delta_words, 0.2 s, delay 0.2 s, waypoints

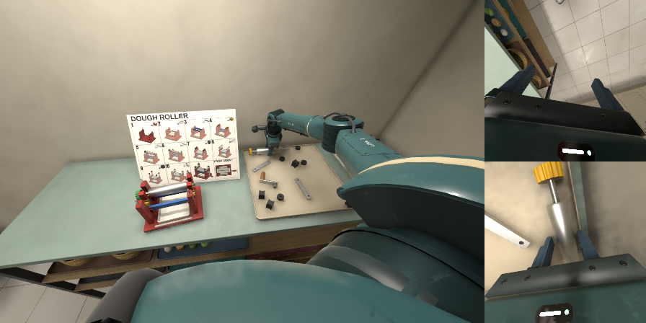R 137 531 654, -3 98 21, -10 -21 97, 46. L -486 308 -89, 0 100 0, -48 0 -88, 110. Base. Head -31 43. Camera 561, 0 69 73, 100 0 0

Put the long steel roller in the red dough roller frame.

R right 1 down 1 tipaway 0 L right 0
